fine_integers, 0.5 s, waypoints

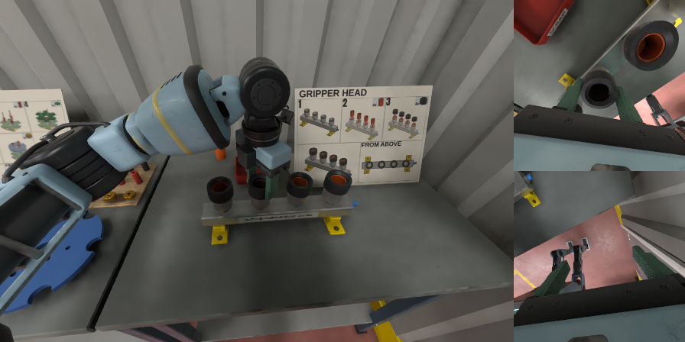R 331 -397 310, 0 0 -100, 0 -100 0, 110. L 495 36 141, 0 0 -100, -72 -70 0, 56. Base. Head 7 41. Camera 209 10 436, 74 9 -66, 12 -99 0
33070,-39682,31045,31414,13,5,11000,49494,3637,14101,-28918,12243,28,5623,0,0,0,1202,7224

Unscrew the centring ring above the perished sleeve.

33066,-39696,31016,31417,12,0,11000,49496,3638,14102,-28905,12271,30,7123,-11,-14,4,1184,7239
